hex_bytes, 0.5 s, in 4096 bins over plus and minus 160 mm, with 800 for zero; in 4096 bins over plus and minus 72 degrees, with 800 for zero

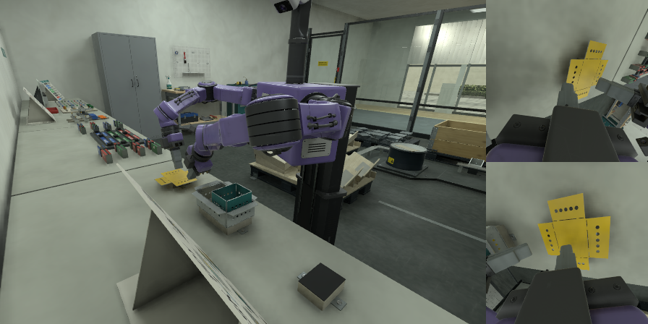R -248 352 881, 22 94 -26, -61 34 72, 0. L -180 356 798, -38 81 45, -52 -59 62, 0. Base. Camera 426, 1 35 94, 100 -2 0

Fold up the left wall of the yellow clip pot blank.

7C97E59368337FD801FF47CB71890980D80E7F8FF6800800800
